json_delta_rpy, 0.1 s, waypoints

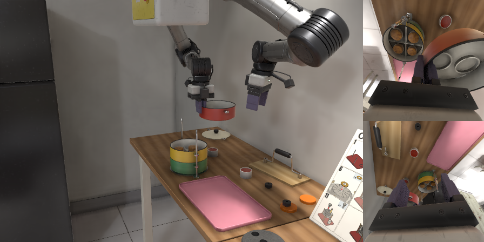R 239 -205 304, -8 11 -99, -80 -59 0, 70. L 156 57 233, 1 0 -100, 100 -7 1, 6. Base. Camera -415 -1140 562, 36 89 -27, 93 -38 -1

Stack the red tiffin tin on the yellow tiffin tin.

{"right": {"position": {"x": -0.8, "y": 0.6, "z": -0.6}, "rotation": {"roll": 0.1, "pitch": 0.0, "yaw": -0.3}}, "left": {"position": {"x": -48.8, "y": -11.3, "z": 22.0}, "rotation": {"roll": -0.3, "pitch": 0.4, "yaw": 0.4}, "grip": 0.00}, "base": {"forward": 0.6, "left": 0.0, "turn_left": 0.0}}
